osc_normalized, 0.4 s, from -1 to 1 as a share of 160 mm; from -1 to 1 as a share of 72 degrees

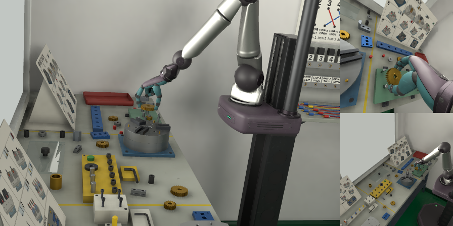R 445 -77 108, 0 -1 -100, 87 -50 0, 52, tips 15 14 125, 24 81 125, 7 81 125, -10 43 56, -22 42 50. Base. Camera 830 1627 631, -26 -92 -30, -97 23 11

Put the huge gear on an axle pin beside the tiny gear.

[-0.015, -0.177, -0.169, 0.000, 0.000, 0.000, 0.22, 0.000, 0.000, 0.000, 0.000, 0.000, 0.000, 0.000, 0.000, 0.000, 0.000, 0.000, 0.000, 0.000, 0.000, 0.000, 0.000, 0.000, 0.000]
